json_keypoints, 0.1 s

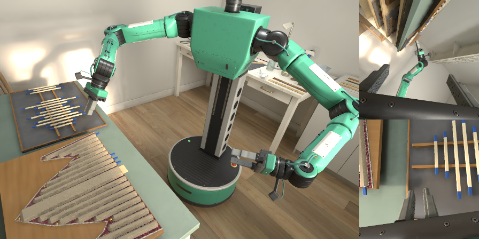R 697 -311 84, 50 -6 -86, -13 -99 0, 16. L 566 337 127, 26 -96 -8, 57 8 82, 110. Base. Camera 1116 455 628, -69 -45 -57, -59 80 8
{"right": {"points": [637.2, -303.7, 187.6, 699.5, -293.6, 84.0, 694.9, -329.2, 84.0]}, "left": {"points": [535.1, 452.1, 136.6, 602.6, 341.8, 180.1, 529.1, 331.3, 73.4]}, "base": [0.0, 0.0, 0.000]}

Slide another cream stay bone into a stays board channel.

{"right": {"points": [623.3, -355.3, 188.3, 685.6, -346.6, 84.6, 680.2, -382.1, 84.6]}, "left": {"points": [534.9, 451.9, 136.8, 602.4, 341.5, 180.3, 528.9, 331.1, 73.6]}}
